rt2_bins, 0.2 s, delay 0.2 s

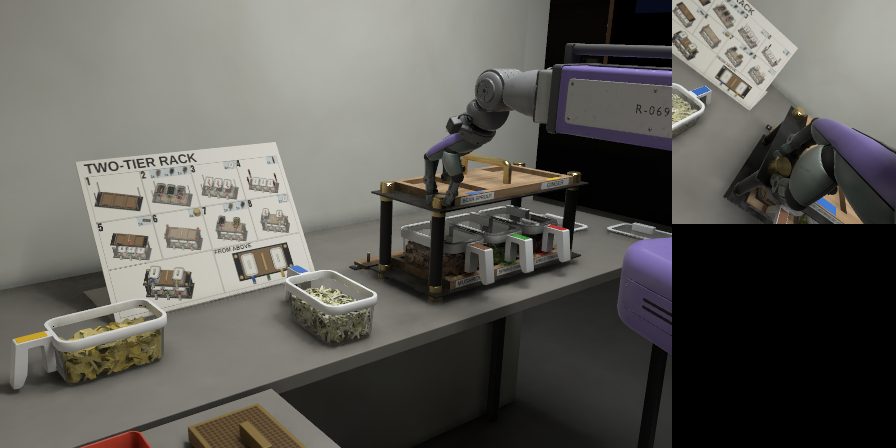R 612 232 1000, 0 0 -100, 93 37 0, 18, tips 15 33 121, 26 66 123, 7 67 123, -8 29 70, -16 30 61. Base. Camera -477 664 1274, 94 -20 -27, -21 -98 0

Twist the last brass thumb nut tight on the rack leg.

0 128 128 128 129 127 113 245 128 128 128 128 128 128 128 128 128 128 128 127 128 128 127 128 128 128
